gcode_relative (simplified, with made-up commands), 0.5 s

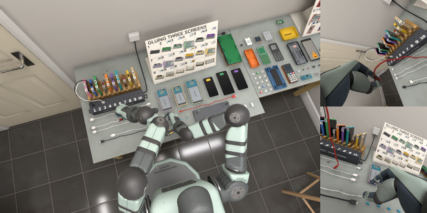R 454 -52 96, 14 44 -89, 95 -30 0, 15, tips 13 20 105, 13 58 105, 5 37 62, -8 34 55. L 481 155 312, -19 36 -91, -88 -47 0, 0, tips 13 -33 104, 14 -47 105, 6 -38 53, -8 -36 47. Base. Camera 243 69 1253, 25 -9 -96, -28 -96 2

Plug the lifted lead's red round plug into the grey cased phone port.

T1 G91 G1 X0.0 Y0.0 Z0.0 A0.0 B0.0 C0.0 S14.8
